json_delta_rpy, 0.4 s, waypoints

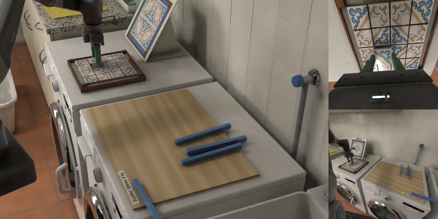R 629 315 63, 0 0 -100, -25 -97 0, 48. Base. Camera -176 -1273 928, 49 69 -54, 81 -59 -1

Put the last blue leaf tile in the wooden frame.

{"arm": {"position": {"x": 0.3, "y": 0.1, "z": -14.2}, "grip": 0.35}}
